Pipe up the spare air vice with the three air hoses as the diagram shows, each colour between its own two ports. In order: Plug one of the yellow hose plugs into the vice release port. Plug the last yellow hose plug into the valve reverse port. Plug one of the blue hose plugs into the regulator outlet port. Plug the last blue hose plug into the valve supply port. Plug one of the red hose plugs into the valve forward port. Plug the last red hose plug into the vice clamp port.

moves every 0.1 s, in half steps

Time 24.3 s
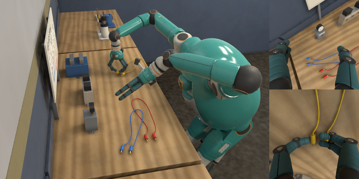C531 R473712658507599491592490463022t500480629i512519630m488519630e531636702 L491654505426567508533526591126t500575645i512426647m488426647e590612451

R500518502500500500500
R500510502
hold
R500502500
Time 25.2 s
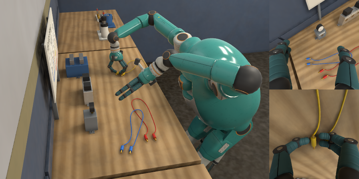C531 R473713658512599489592485464022t500480629i512519630m488520631e529637701 L491654505426567508533526591126t500575645i512426647m488426647e590612451

R500504500
R502506500
hold
hold
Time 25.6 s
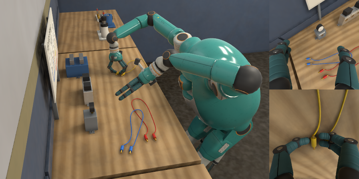C531 R473714658513598489592483464022t500480629i512519630m488520631e528637701 L491654505426567508533526591126t500575645i512426647m488426647e590612451

Rt500504500i500496500m500495499
Rt500505500i500495500
Rm500495500
Rt500503500i500495500m500495500
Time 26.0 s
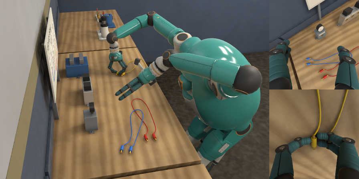C531 R474714658514598489592483464013t500484629i512515630m488515630e528637701 L491654505426567508533526591126t500575645i512426647m488426647e590612451

Rt500502500i500495500m500495500
Rt500503500i500495500m500495500
Rt500498500i500495500m500501500
Rt500498500i500495500m500501500
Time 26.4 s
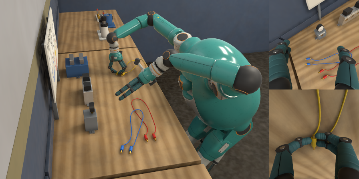C531 R474714658514598489592483464010t500484629i512510631m488513631e528637701 L491654505426567508533526591126t500575645i512426647m488426647e590612451

Ri500495500
Ri500495500
Ri500494500
Rt500504499i500497498m500497499
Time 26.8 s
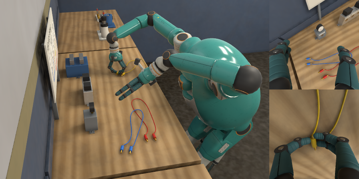C531 R474714658514598489592483464009t500483629i512506632m488513631e528637701 L491654505426567508533526591126t500575645i512426647m488426647e590612451

Rt500510495i500494495m500492496
Rt500516491i500490492m500488493
Rt500516491i500488492m500488493
hold
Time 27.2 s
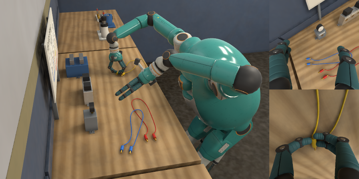C531 R473714658514598489592483464005t500486629i512506631m488511630e528637701 L491654505426567508533526591126t500575645i512426647m488426647e590612451

Rm500488493
Rt500515491i500487492
hold
hold
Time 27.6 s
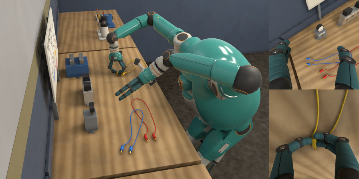C531 R473714658514598489592483464005t500486629i512506631m488511630e528637701 L491654505426567508533526591126t500575645i512426647m488426647e590612451

hold
hold
hold
R500480500500502500500
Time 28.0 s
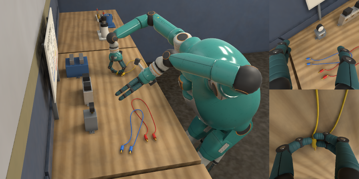C531 R474714658514598489592483464005t500487629i512506631m488511630e528637701 L491654505426567508533526591126t500575645i512426647m488426647e590612451

R498456500502506502500
R488434501513516511500
R480424502526528520500e506478497
R474438504531536527500e502482496
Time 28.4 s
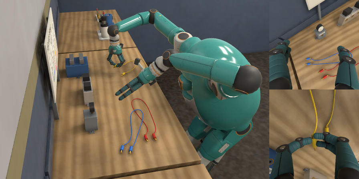C531 R470699659502600500586498449005t500487629i512506631m488511630e530634701 L491654505426566508533526591126t500575645i512426647m488426647e590612451

R468460505533538531500e493488493
R467478507531540531500
R462486506527542532500
R461496508525546530500
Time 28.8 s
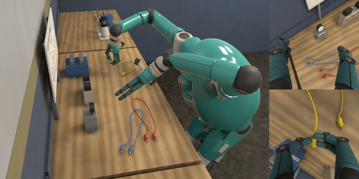C531 R462695661483596524564529429005t500487629i512506631m488511630e527633699 L491654505426567508533526591126t500575645i512426647m488426647e590612451

R459504508525548528500
R455518508528548525500
R450528507530546521500
R440538506530540517500
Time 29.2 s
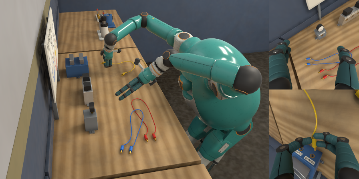C531 R452699663480585549530553421005t500487629i512506631m488511630e515636690 L491654505426567508533526591126t500575645i512426647m488426647e590612451

R432540504526534516500
R438534500515522511500
R452522499505510506500e468512461
R474510498
